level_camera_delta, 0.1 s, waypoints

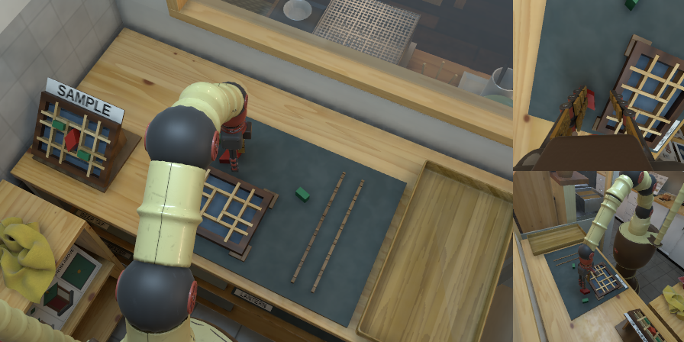R -78 1277 688, 0 100 0, -6 0 -100, 48. Camera 1352, -1 89 45, 100 2 0

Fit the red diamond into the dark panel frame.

R490501516500501500500
